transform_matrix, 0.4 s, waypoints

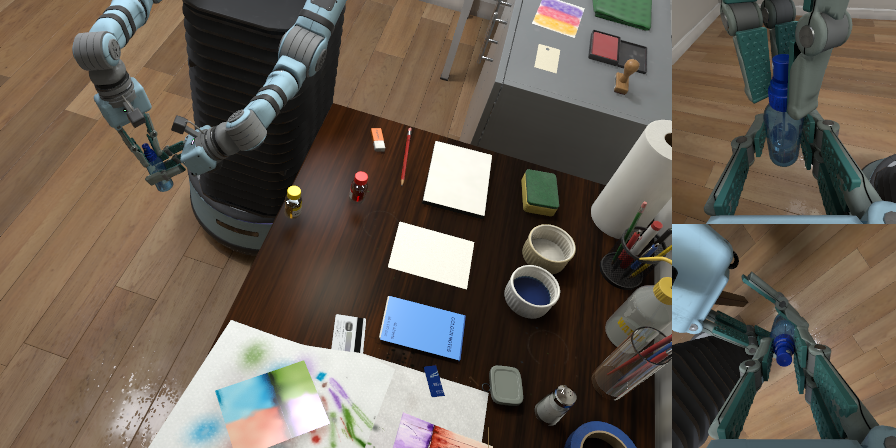R 548 -45 784, -1 26 -96, 79 -58 -17, 21. L 549 -30 733, 21 -76 -61, -97 -23 -5, 33. Camera 1280 483 1712, -60 -11 -79, -31 95 11
right matrix: 0.607 0.794 -0.011 0.548 0.768 -0.583 0.265 -0.045 0.204 -0.169 -0.964 0.784; gripper: 0.021
left matrix: 0.101 -0.972 0.211 0.549 -0.607 -0.228 -0.761 -0.030 0.788 -0.052 -0.613 0.733; gripper: 0.033

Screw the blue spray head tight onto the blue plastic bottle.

right matrix: 0.616 0.788 -0.003 0.550 0.761 -0.594 0.262 -0.047 0.205 -0.163 -0.965 0.785; gripper: 0.000
left matrix: 0.097 -0.971 0.220 0.548 -0.606 -0.233 -0.760 -0.029 0.789 -0.060 -0.611 0.733; gripper: 0.000
